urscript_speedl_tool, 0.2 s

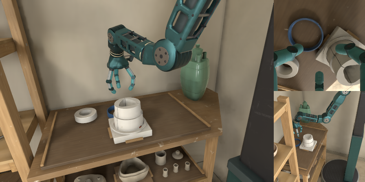R -88 287 755, 5 100 -8, 34 -9 -94, 70, tips 0 -44 152, 38 22 153, -38 22 153. Base. Camera 449, -2 38 93, 100 5 0

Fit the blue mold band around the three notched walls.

speedl(in_tool([-0.028, -0.087, 0.092, 0.13, -0.04, 0.03]), a=5)
rq_move(117)
set_thumb([0.000, -0.013, 0.000])
set_index([0.011, 0.006, 0.000])
set_middle([-0.011, 0.006, 0.000])
set_base([0.000, 0.000, 0.00])
